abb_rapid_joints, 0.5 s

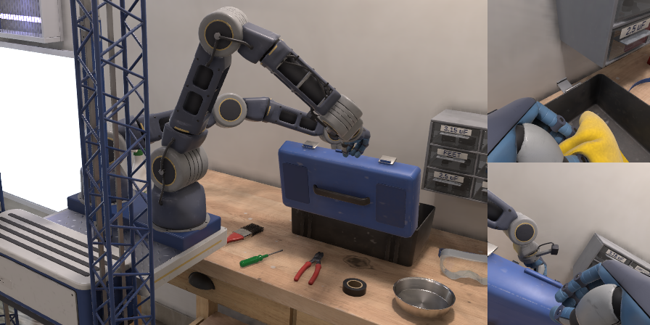R joints 88 15 18 115 65 57 -92, 486 -471 1234, 33 30 -89, 93 -25 27, 4, tips 12 31 105, 18 48 105, 3 47 105, -10 48 102. L joints -39 71 18 39 -7 34 52, 712 -470 1056, -33 -57 -76, -94 17 28, 12, tips 12 -16 104, 18 -41 105, 2 -40 106, -11 -40 103. Torso joints 663. Camera -810 -1004 1671, 79 52 -33, 56 -83 3
T_ROB_R: MoveAbsJ [88.0,15.0,18.4,115.0,65.1,57.2,-92.4], vmax, fine, tool0;
T_ROB_R: g_MoveTo 3.6;
T_ROB_R: Set_thumb [12.3,31.2,104.5];
T_ROB_R: Set_index [17.8,47.6,104.9];
T_ROB_R: Set_middle [3.4,47.2,104.9];
T_ROB_R: Set_ring [-10.1,47.8,102.3];
T_ROB_L: MoveAbsJ [-39.4,70.9,17.9,38.9,-6.7,33.6,51.9], vmax, fine, tool0;
T_ROB_L: g_MoveTo 11.8;
T_ROB_L: Set_thumb [11.7,-15.9,104.5];
T_ROB_L: Set_index [18.1,-40.6,105.0];
T_ROB_L: Set_middle [2.5,-39.9,105.7];
T_ROB_L: Set_ring [-11.3,-40.0,103.1];
Set_torso [663.4];

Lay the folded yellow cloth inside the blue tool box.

T_ROB_R: Set_thumb [12.5,31.2,104.6];
T_ROB_R: Set_index [17.3,47.7,104.8];
T_ROB_R: Set_middle [3.2,46.6,105.3];
T_ROB_R: Set_ring [-10.2,47.7,102.3];
T_ROB_L: MoveAbsJ [-35.0,73.6,18.0,42.5,-5.9,40.5,48.7], vmax, fine, tool0;
T_ROB_L: g_MoveTo 0.0;
T_ROB_L: Set_thumb [17.1,-58.6,86.3];
T_ROB_L: Set_index [14.1,-17.4,91.3];
T_ROB_L: Set_middle [5.3,-27.1,98.0];
T_ROB_L: Set_ring [-10.5,-38.3,102.6];
